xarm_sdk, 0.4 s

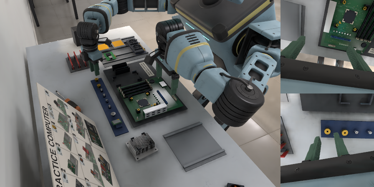R 585 -196 67, 0 0 -100, -26 97 0, 32. L 383 134 172, 0 0 -100, 1 -100 0, 102. Base. Camera 739 734 732, -29 -69 -66, -92 40 -2
right.set_servo_cartesian([584.6, -195.7, 67.5, 179.8, 0.0, -165.0])
right.set_gripper_position(250)
left.set_servo_cartesian([383.4, 133.9, 172.0, -180.0, 0.1, 0.5])
left.set_gripper_position(786)
base.move(0.0, 0.0, 0.0)

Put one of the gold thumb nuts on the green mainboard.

right.set_servo_cartesian([584.0, -194.9, 52.3, 179.8, 0.0, -165.0])
right.set_gripper_position(219)
base.move(-0.1, 0.0, 0.0)
